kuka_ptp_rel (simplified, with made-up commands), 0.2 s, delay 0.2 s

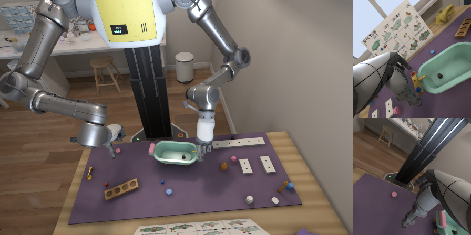R joints 47 35 -66 101 93 -92 -98, 448 -110 122, 0 0 -100, -98 20 0, 73, tips 9 -10 133, 16 112 134, 6 47 81, -11 43 72. L joints 5 44 -39 120 11 -64 45, 510 258 125, 0 0 -100, -99 16 0, 62, tips 10 2 134, 16 -104 136, 7 -47 80, -11 -44 71. Torso joints 894. Base. Camera 947 163 780, -69 1 -72, 6 100 -5

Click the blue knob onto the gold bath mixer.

R: GRIP(73.6)
L: PTP_REL {A1 -0.10, A2 0.12, A3 0.10, A4 0.16, A5 0.07, A6 -0.01, A7 -0.01}
L: GRIP(61.4)
